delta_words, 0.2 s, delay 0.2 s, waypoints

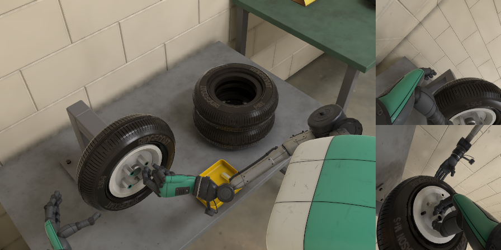R -139 954 696, -65 0 76, -75 -16 -64, 12, tips 15 32 124, 24 57 125, 5 61 125, -10 42 56, -22 42 51. L -329 934 576, 48 1 88, 88 -1 -48, 96, tips 15 21 118, 21 -115 119, 4 -115 120, -13 -116 117, -28 -113 96. Base. Camera 1208, -3 74 67, 100 4 0

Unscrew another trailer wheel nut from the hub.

R up 1 tipnear 19 tipleft 21 open 14t500493500i500510500m500507500r500499502l501498502 L right 0 tipleft 1t500499500i500500500m500501500r500500500l500501500 B500500500
